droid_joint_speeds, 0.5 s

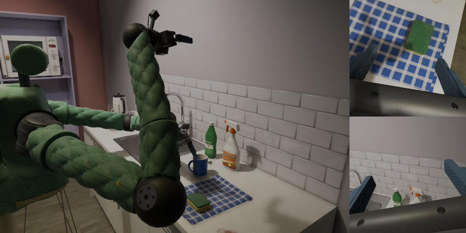R joints 72 70 -15 134 -112 71 30, 577 -362 1568, 95 30 -7, 31 -93 20, 110. L joints 73 3 -75 103 -116 69 11, 620 -378 1074, 13 -62 -77, -99 -12 -7, 92. Torso joints 705. Camera 49 -1160 1533, 52 81 -26, 84 -54 0

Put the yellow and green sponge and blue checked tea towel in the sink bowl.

[0.01, -0.01, -0.01, 0.00, -0.01, 0.01, 0.00, 0.00, 0.00, -0.35, -0.20, -0.42, 0.00, 0.04, -0.12, 0.16, 0.000]
